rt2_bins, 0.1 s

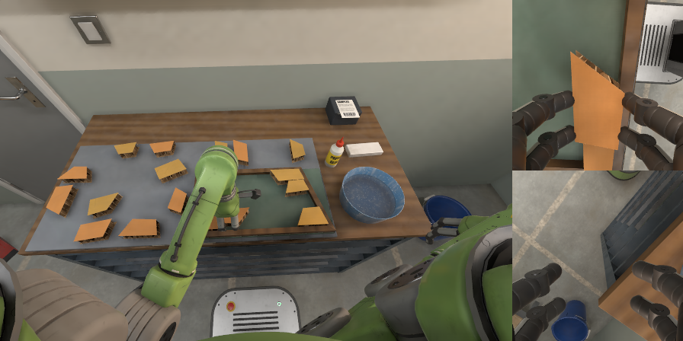R 229 -528 109, 0 0 -100, 75 66 0, 64, tips 18 -40 147, 18 40 147, -18 40 147, -18 -40 146. L 352 63 93, 0 0 -100, -100 -3 0, 41, tips 18 28 147, 18 -28 147, -18 -27 146, -18 27 146. Base. Head -3 56. Camera 102 -5 704, 56 -2 -83, -5 -100 0

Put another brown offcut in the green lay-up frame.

0 128 128 128 128 128 128 126 128 128 128 128 128 128 128 128 128 128 128 128 128 128 120 128 128 128 203 128 128 128 128 128 128 128 128 128 128 128 128 128 128 128 128 128
